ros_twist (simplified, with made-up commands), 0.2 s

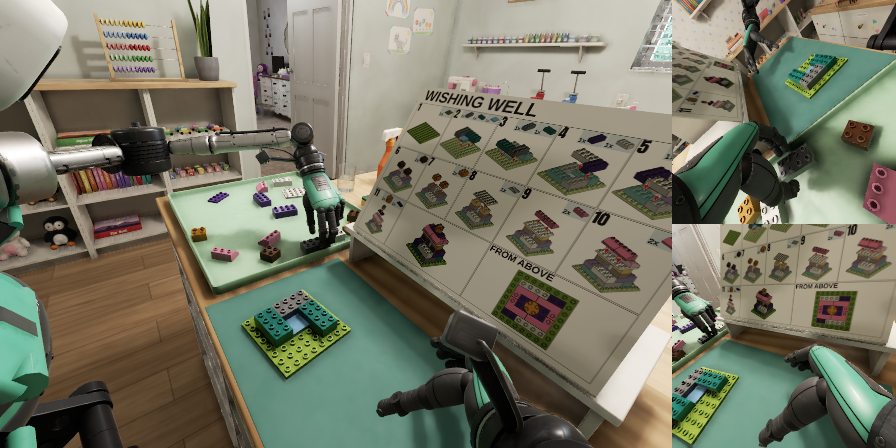R 463 -292 64, 0 70 -72, 100 0 0, 96, tips 15 -12 123, 21 106 124, 4 106 125, -13 107 122, -28 104 102. L 618 64 37, 0 0 -100, 22 97 0, 42, tips 15 -18 125, 23 -75 126, 6 -75 126, -10 -40 66, -22 -39 59. Camera 222 -382 393, 63 62 -48, 72 -70 4

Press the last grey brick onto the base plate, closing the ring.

right_twist: {linear: {x: 0.000, y: 0.000, z: 0.000}, angular: {x: 0.00, y: 0.00, z: 0.00}}
right_gripper: {position: 0.096}
right_thumb: {thumb_x: 0.000, thumb_y: 0.000, thumb_z: 0.000}
right_index: {index_x: 0.000, index_y: 0.000, index_z: 0.000}
right_middle: {middle_x: 0.000, middle_y: 0.000, middle_z: 0.000}
right_ring: {ring_x: 0.000, ring_y: 0.000, ring_z: 0.000}
right_little: {little_x: 0.000, little_y: 0.000, little_z: 0.000}
left_twist: {linear: {x: 0.003, y: 0.008, z: -0.013}, angular: {x: 0.00, y: 0.00, z: 0.00}}
left_gripper: {position: 0.042}
left_thumb: {thumb_x: 0.000, thumb_y: 0.000, thumb_z: 0.000}
left_index: {index_x: 0.000, index_y: 0.000, index_z: 0.000}
left_middle: {middle_x: 0.000, middle_y: 0.000, middle_z: 0.000}
left_ring: {ring_x: 0.000, ring_y: 0.000, ring_z: 0.000}
left_little: {little_x: 0.000, little_y: 0.000, little_z: 0.000}
